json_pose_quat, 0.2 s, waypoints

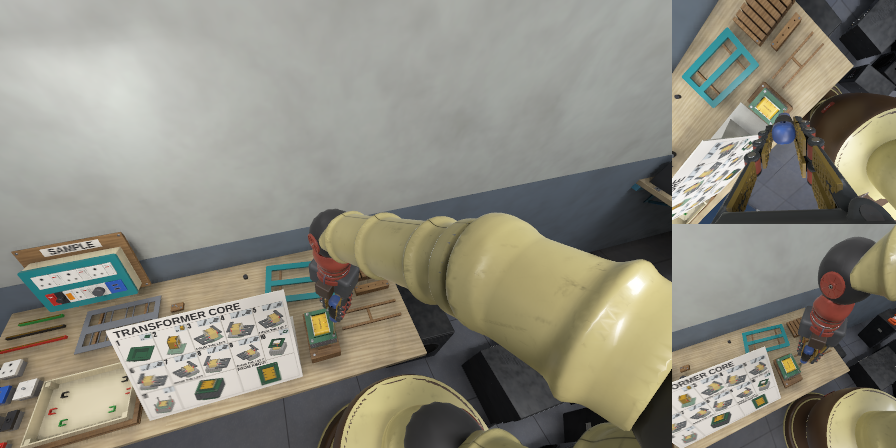R 339 112 1050, 0 0 -100, -69 -73 0, 31. Base. Camera 49 175 1687, 64 -15 -75, -22 -97 0
{"arm": {"position": [0.339, 0.112, 1.050], "rotation": [0.001, -0.930, 0.369, -0.002], "gripper": 0.031}, "base": [0.000, 0.000, 0.000]}

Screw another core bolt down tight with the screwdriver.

{"arm": {"position": [0.339, 0.112, 1.045], "gripper": 0.025}, "base": [0.001, -0.001, 0.000]}
